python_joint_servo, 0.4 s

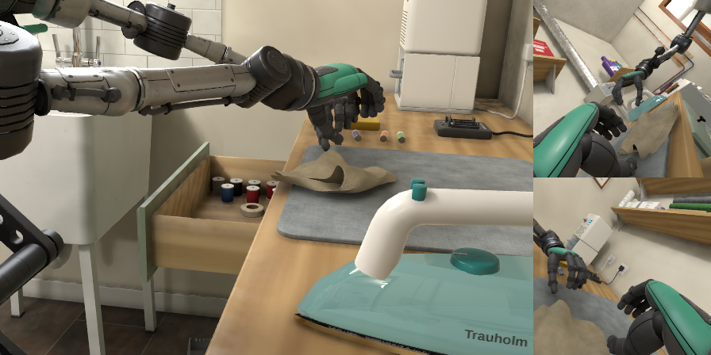R joints 79 22 -84 84 -143 14 -142, 605 148 285, 37 51 -77, 46 62 63, 42, tips 15 18 124, 21 75 125, 4 75 126, -12 76 121, -27 77 109. L joints 69 51 -79 39 -3 85 69, 573 316 224, 23 -74 -63, -18 61 -77, 41, tips 15 -19 124, 21 -75 125, 4 -75 125, -12 -76 122, -27 -78 109. Torso joints 245. Camera 607 -720 471, -13 94 -31, 99 15 3
right.servo_j([1.385, 0.377, -1.465, 1.468, -2.490, 0.247, -2.483])
right.gripper.move(0.042)
right.move_thumb(0.015, 0.018, 0.124)
right.move_index(0.021, 0.075, 0.125)
right.move_middle(0.004, 0.075, 0.126)
right.move_ring(-0.012, 0.076, 0.121)
right.move_little(-0.027, 0.077, 0.109)
left.servo_j([1.208, 0.892, -1.379, 0.687, -0.056, 1.490, 1.210])
left.gripper.move(0.041)
left.move_thumb(0.015, -0.019, 0.124)
left.move_index(0.021, -0.075, 0.125)
left.move_middle(0.004, -0.075, 0.125)
left.move_ring(-0.012, -0.076, 0.122)
left.move_little(-0.027, -0.078, 0.109)
torso.move(0.245)

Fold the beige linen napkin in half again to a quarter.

right.servo_j([1.386, 0.377, -1.468, 1.466, -2.487, 0.242, -2.483])
right.move_ring(-0.012, 0.075, 0.121)
left.servo_j([1.232, 0.854, -1.393, 0.646, -0.083, 1.490, 1.221])
left.move_middle(0.004, -0.074, 0.125)
